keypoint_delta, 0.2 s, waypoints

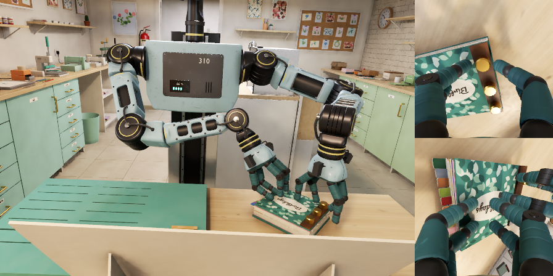R 205 382 673, 51 77 -39, 61 -64 -46, 14, tips 19 -15 131, 19 15 131, -19 15 131, -19 -15 131. L 301 384 618, 0 100 0, 55 0 -84, 27, tips 19 20 131, 19 -24 131, -19 -56 131, -19 56 131. Base. Camera 441, 1 33 94, 100 -4 0

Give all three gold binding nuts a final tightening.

R501510498488511508507493493t500486504i500500500m500499500r500483503 L505501497509501502489501497t500500500i500500499m500500500r500500500 B500500500
